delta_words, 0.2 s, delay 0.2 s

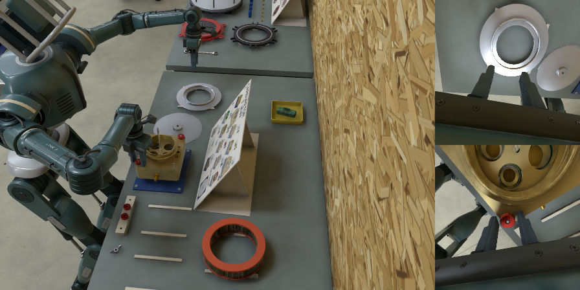R -286 1085 1080, 0 100 0, 89 0 -46, 32. L -111 1047 1624, -2 98 -17, -10 -18 -98, 43. Base. Camera 2019, -1 68 73, 100 1 0

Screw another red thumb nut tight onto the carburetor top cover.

R right 0 tipaway 0 close 32 L right 0 B500500500
